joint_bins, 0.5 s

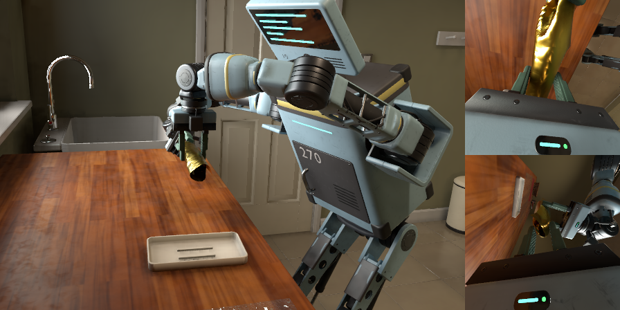R joints 128 75 -116 118 19 34 122, 474 -185 148, 27 96 0, -48 14 87, 28. L joints 146 -5 -107 68 -57 84 -40, 507 -76 151, 1 0 -100, -96 28 -1, 45. Torso joints 393. Camera 1014 936 495, -51 -81 -29, -85 52 4

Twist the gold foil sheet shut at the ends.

128 128 128 128 128 128 128 36 128 128 128 128 128 128 128 93 128
